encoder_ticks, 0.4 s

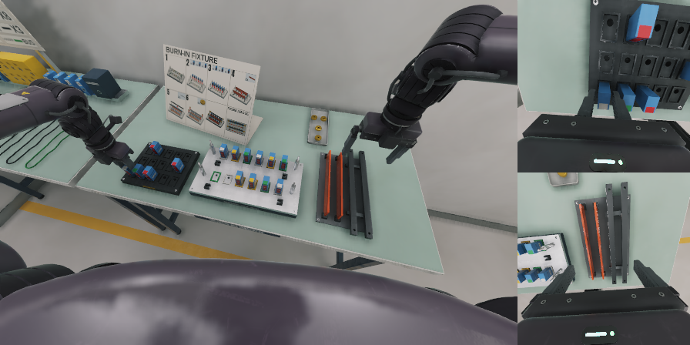R joints 136 48 -136 109 -72 24 152, 463 -274 200, 0 0 -100, -17 -99 0, 110. L joints 109 69 -129 81 -70 10 91, 466 498 57, 0 0 -100, -16 -99 0, 31. Torso joints 754. Base. Camera 125 6 602, 54 4 -84, 7 -100 0
3601,2599,502,3290,1224,2326,3780,110,3287,2837,585,2965,1249,2161,3088,31,754,0,0,2048

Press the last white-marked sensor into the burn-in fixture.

3600,2599,502,3290,1224,2326,3780,110,3285,2835,585,2963,1250,2162,3088,0,754,0,0,2048
